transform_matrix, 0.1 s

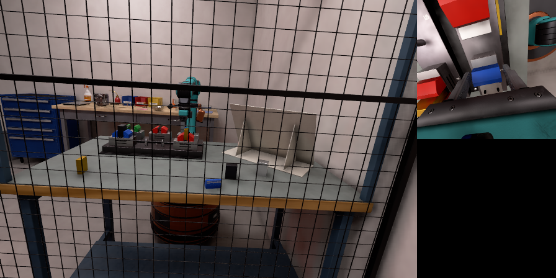R 428 -75 93, 0 0 -100, -98 20 0, 70. Base. Camera 1563 -170 346, -95 20 -25, 19 98 6
matrix: -0.198 -0.980 0.000 0.428 -0.980 0.198 0.002 -0.075 -0.002 0.001 -1.000 0.093; gripper: 0.070
base: 0.000 0.000 0.000

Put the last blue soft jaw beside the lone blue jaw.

matrix: -0.198 -0.980 -0.003 0.428 -0.980 0.198 -0.007 -0.076 0.007 0.002 -1.000 0.100
